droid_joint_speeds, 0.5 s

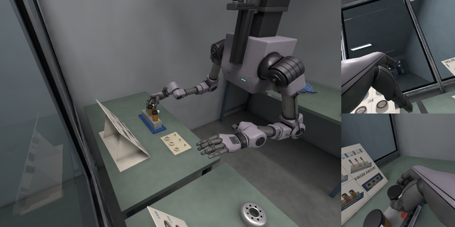R joints -18 26 114 -4 -44 94, 468 -389 140, 59 40 -70, 55 -83 -1, 34, tips 15 21 125, 23 70 125, 5 70 125, -12 43 56, -28 40 51. L joints -31 6 138 0 -17 24, 411 263 280, 78 -24 -58, -62 -22 -75, 96, tips 15 12 123, 26 -105 124, 5 -106 125, -16 -106 122, -40 -102 103. Torso joints 588. Base. Camera 730 686 786, -31 -78 -54, -93 37 0

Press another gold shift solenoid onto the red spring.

[-0.02, 0.01, -0.03, 0.04, 0.07, -0.04, 0.80, 0.000, 0.000, 0.000, 0.000, 0.000, 0.000, 0.000, 0.000, 0.000, 0.000, 0.000, 0.000, 0.000, 0.000, 0.000, 0.00, 0.00, 0.00, 0.00, 0.00, 0.00, 0.00, 0.000, 0.000, 0.000, 0.000, 0.000, 0.000, 0.000, 0.000, 0.000, 0.000, 0.000, 0.000, 0.000, 0.000, 0.000, 0.000, 0.000, 0.000, 0.000]
